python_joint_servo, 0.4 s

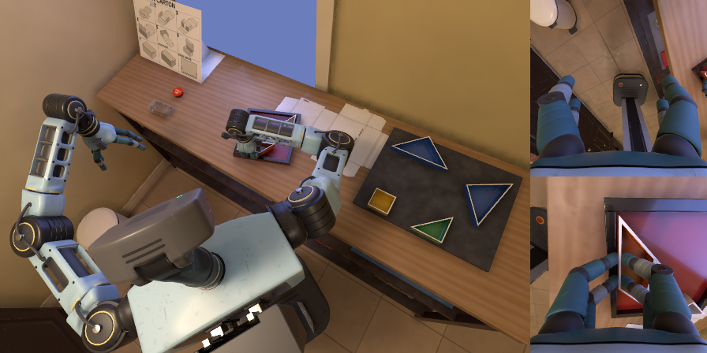R joints 45 47 -52 107 -123 99 -92, 468 -229 42, 7 -6 -100, 74 -67 9, 0, tips 19 -5 130, 19 8 130, -19 8 131, -19 -6 130. L joints 97 25 -76 68 -91 109 -47, 559 149 269, 0 0 -100, 0 -100 0, 112, tips 19 66 131, 19 -66 131, -19 -66 131, -19 66 131. Torso joints 687. Base. Camera -87 -140 963, 43 -8 -90, -47 -87 -15
right.servo_j([0.789, 0.817, -0.906, 1.861, -2.139, 1.736, -1.598])
right.gripper.move(0.000)
right.move_thumb(0.019, -0.005, 0.130)
right.move_index(0.019, 0.008, 0.130)
right.move_middle(-0.019, 0.008, 0.131)
right.move_ring(-0.019, -0.006, 0.130)
left.servo_j([1.695, 0.437, -1.318, 1.181, -1.582, 1.895, -0.814])
left.gripper.move(0.112)
left.move_thumb(0.019, 0.066, 0.131)
left.move_index(0.019, -0.066, 0.131)
left.move_middle(-0.019, -0.066, 0.131)
left.move_ring(-0.019, 0.066, 0.131)
torso.move(0.687)
base.move(0.000, 0.000, 0.000)

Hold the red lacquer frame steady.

right.servo_j([0.780, 0.816, -0.915, 1.853, -2.150, 1.720, -1.600])
right.move_thumb(0.019, 0.022, 0.112)
right.move_index(0.019, -0.033, 0.094)
right.move_middle(-0.019, -0.034, 0.092)
right.move_ring(-0.019, 0.034, 0.093)
left.servo_j([1.695, 0.435, -1.319, 1.178, -1.583, 1.895, -0.815])
